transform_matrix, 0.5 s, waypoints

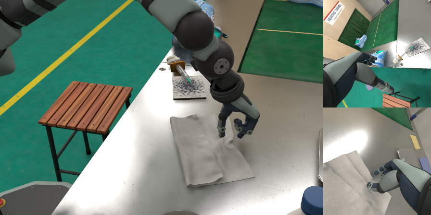R 508 -443 26, -24 6 -97, 94 -24 -25, 17, tips 13 19 104, 12 61 105, 6 37 62, -8 34 55. L 434 -49 235, 0 0 -100, -100 0 0, 81, tips 13 10 103, 18 -89 104, 3 -89 105, -11 -90 102. Camera 130 -946 543, 32 75 -58, 90 -43 -5
right matrix: 0.243 0.940 -0.240 0.508 0.970 -0.236 0.059 -0.443 -0.001 -0.247 -0.969 0.026; gripper: 0.017; thumb: 0.013 0.019 0.104; index: 0.012 0.061 0.105; middle: 0.006 0.037 0.062; ring: -0.008 0.034 0.055
left matrix: 0.000 -1.000 -0.002 0.434 -1.000 0.000 0.002 -0.049 -0.002 0.002 -1.000 0.235; gripper: 0.081; thumb: 0.013 0.010 0.103; index: 0.018 -0.089 0.104; middle: 0.003 -0.089 0.105; ring: -0.011 -0.090 0.102

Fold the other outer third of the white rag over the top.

right matrix: 0.243 0.938 -0.247 0.508 0.970 -0.234 0.064 -0.442 0.002 -0.256 -0.967 0.023; gripper: 0.019; thumb: 0.013 0.018 0.105; middle: 0.005 0.037 0.063; ring: -0.008 0.034 0.056
left matrix: 0.000 -1.000 -0.001 0.434 -1.000 0.000 0.001 -0.049 -0.001 0.001 -1.000 0.235
